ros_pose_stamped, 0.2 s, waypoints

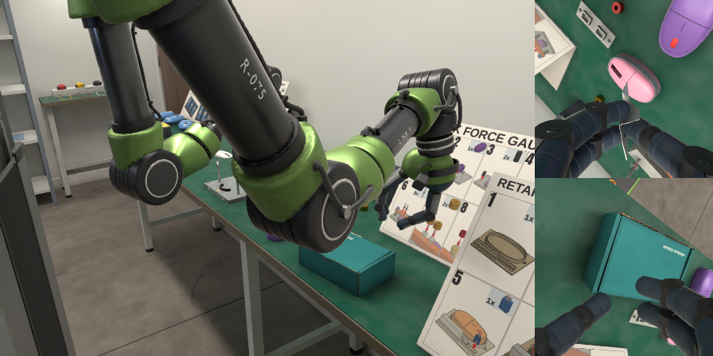R 527 74 148, -32 34 -89, -65 61 46, 20, tips 0 -19 146, 12 18 147, -12 18 147. L 459 403 158, 54 -14 -83, -60 63 -50, 0, tips 0 7 145, 12 -4 146, -12 -6 146. Base. Camera 80 -532 505, 29 89 -35, 94 -33 -5
right_pose: {position: {x: 0.5268, y: 0.0744, z: 0.1480}, orientation: {x: 0.383, y: -0.892, z: -0.224, w: 0.083}}
right_gripper: {position: 0.0199}
right_thumb: {thumb_x: 0.0000, thumb_y: -0.0190, thumb_z: 0.1456}
right_index: {index_x: 0.0115, index_y: 0.0181, index_z: 0.1469}
right_middle: {middle_x: -0.0115, middle_y: 0.0179, middle_z: 0.1467}
left_pose: {position: {x: 0.4592, y: 0.4027, z: 0.1581}, orientation: {x: -0.390, y: 0.873, z: -0.183, w: 0.228}}
left_gripper: {position: 0.0000}
left_thumb: {thumb_x: 0.0000, thumb_y: 0.0067, thumb_z: 0.1452}
left_index: {index_x: 0.0115, index_y: -0.0036, index_z: 0.1464}
left_middle: {middle_x: -0.0115, middle_y: -0.0057, middle_z: 0.1462}
base: {forward: 0.0000, left: 0.0000, turn_left: 0.000}

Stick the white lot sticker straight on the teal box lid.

right_pose: {position: {x: 0.5268, y: 0.0754, z: 0.1473}, orientation: {x: 0.379, y: -0.894, z: -0.224, w: 0.083}}
right_gripper: {position: 0.0202}
right_thumb: {thumb_x: 0.0000, thumb_y: -0.0190, thumb_z: 0.1450}
right_index: {index_x: 0.0115, index_y: 0.0181, index_z: 0.1472}
right_middle: {middle_x: -0.0115, middle_y: 0.0179, middle_z: 0.1470}
left_pose: {position: {x: 0.4624, y: 0.3353, z: 0.1420}, orientation: {x: -0.483, y: 0.800, z: -0.202, w: 0.292}}
left_thumb: {thumb_x: 0.0000, thumb_y: 0.0032, thumb_z: 0.1439}
left_index: {index_x: 0.0115, index_y: 0.0006, index_z: 0.1446}
left_middle: {middle_x: -0.0115, middle_y: -0.0031, middle_z: 0.1452}
base: {forward: -0.0001, left: 0.0000, turn_left: 0.000}
